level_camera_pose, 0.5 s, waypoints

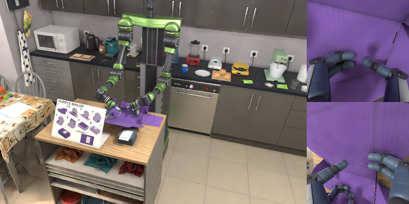R -275 1165 1639, 31 89 -33, -91 38 16, 42, tips 0 -30 130, 12 29 131, -12 29 131. L -158 1240 1798, -33 94 9, -90 -34 26, 15, tips 0 17 130, 12 -15 131, -12 -15 131. Base. Camera 1249, 2 52 85, 100 -4 0
R431791660531589467409538516042t500500500i500500500m500500500 L460810699467594509410466526015t500500500i500500500m500500500 B500500500

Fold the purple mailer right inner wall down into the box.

R433795667530588463408537514043 L460814700464593511411463525021t500500501i500493503m500495503
